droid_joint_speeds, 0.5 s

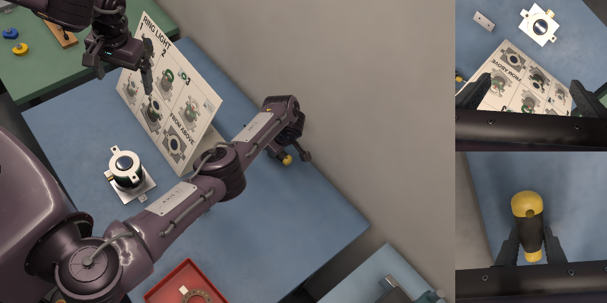R joints 82 6 -122 18 -57 34 33, 700 -196 899, 13 17 -98, -99 12 -11, 32. L joints 153 22 -118 107 -72 54 10, 403 74 1263, 0 0 -100, -34 94 0, 110. Torso joints 799. Base. Camera 73 -474 1937, 43 32 -85, 64 -77 4

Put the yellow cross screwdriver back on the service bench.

[-0.01, -0.01, -0.03, -0.02, 0.02, 0.03, 0.01, 0.58, 0.00, 0.00, 0.00, 0.00, 0.00, 0.00, 0.00, 0.00, 0.000, 0.000, 0.000, 0.000]
